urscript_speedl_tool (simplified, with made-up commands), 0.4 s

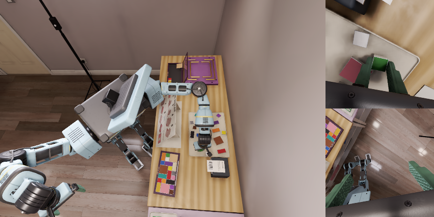R -438 781 42, 0 100 0, -73 0 -69, 110. L 181 1267 395, 1 100 0, -98 1 -19, 28. Base. Camera 1310, -6 86 51, 100 7 0

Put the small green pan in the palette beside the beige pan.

right: speedl(in_tool([0.000, 0.000, 0.000, 0.00, 0.00, 0.00]), a=5)
right: rq_move(0)
left: speedl(in_tool([-0.208, -0.076, -0.076, 0.00, 0.00, -0.22]), a=5)
left: rq_move(200)
set_base([0.000, 0.000, 0.000])
